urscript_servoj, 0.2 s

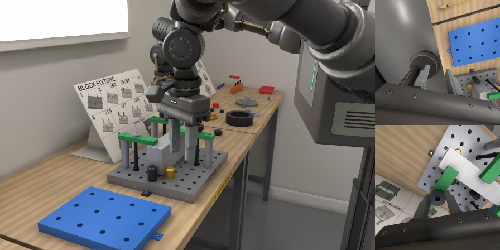R joints 106 28 -115 93 -72 14 122, 562 -244 166, -1 0 -100, -52 85 0, 37. L joints 123 39 -114 132 -72 17 50, 410 259 242, 0 0 -100, 76 -65 0, 39. Torso joints 804. Base. Camera 302 903 514, 14 -94 -32, -99 -16 3
servoj([1.8543, 0.4840, -2.0134, 1.6155, -1.2590, 0.2441, 2.1319]) # right
rq_move(169) # right
servoj([2.1429, 0.6893, -1.9935, 2.3115, -1.2517, 0.2892, 0.8640]) # left
rq_move(165) # left
set_torso([0.804])
set_base([0.000, 0.000, 0.0000])

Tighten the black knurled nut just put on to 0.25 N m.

servoj([1.8547, 0.4841, -2.0115, 1.6160, -1.2601, 0.2447, 2.1406]) # right
rq_move(145) # right
set_base([0.000, 0.000, 0.0003])
